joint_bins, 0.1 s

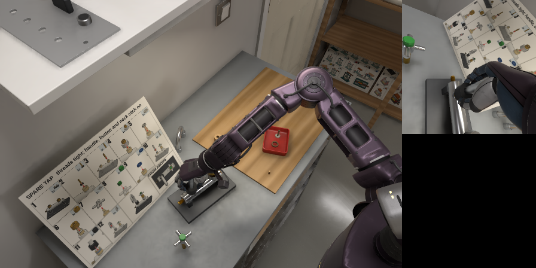R joints 111 23 -122 104 -109 38 -122, 516 26 97, -1 -1 -100, 80 61 -1, 27, tips 12 20 104, 20 60 105, 5 60 105, -8 34 53, -18 33 48. Torso joints 692. Base. Camera 193 365 965, 39 -47 -79, -78 -63 -1

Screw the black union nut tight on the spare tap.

127 120 132 129 122 157 171 41 128 128 128 128 128 128 128 127 128 128 128 127 128 128 127 128 128 128 128
